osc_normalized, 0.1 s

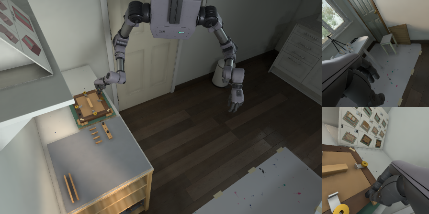R 140 -506 70, -4 -13 -99, -50 -86 13, 0, tips 13 40 125, 21 49 125, 5 44 69, -11 41 61, -27 38 55. L 402 401 202, 1 -1 -100, -100 1 -1, 34, tips 15 -23 124, 23 -71 125, 5 -71 125, -11 -40 66, -27 -38 60. Base. Camera 1274 -169 1142, -67 9 -73, 4 100 8

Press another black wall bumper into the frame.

[-0.005, 0.004, 0.034, 0.000, 0.000, 0.000, 1.00, 0.002, -0.019, 0.000, 0.001, 0.020, 0.003, 0.000, 0.000, 0.000, 0.000, 0.000, 0.000, 0.000, 0.000, 0.000, 0.000, 0.000, 0.000, 0.000, 0.000, 0.000, 0.29, 0.000, 0.000, 0.000, 0.000, 0.000, 0.000, 0.000, 0.000, 0.000, 0.000, 0.000, 0.000, 0.000, 0.000, 0.000, 0.000, 0.000, 0.000]
